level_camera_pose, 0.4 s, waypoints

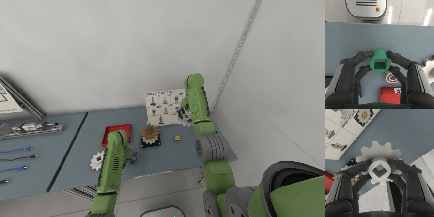R 155 520 479, 1 100 0, 86 -1 -51, 33, tips 19 -24 145, 18 25 146, -18 24 145, -18 -24 145. L -219 717 281, 0 100 -1, -99 0 -16, 26, tips 19 21 145, 18 -21 145, -18 -21 146, -18 22 145. Base. Camera 763, 0 68 73, 100 0 0
R539630370501600500586499449033t500500500i500500500m500500500r500500500 L445679320500600499401500484026t500500500i500500500m500500500r500500500 B500500500

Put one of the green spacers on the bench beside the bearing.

R539630370500600500586499449019t499528488i502460479m502462481r502538481 L445686320500600499401500484012t500497499i500504498m500505498r500495498
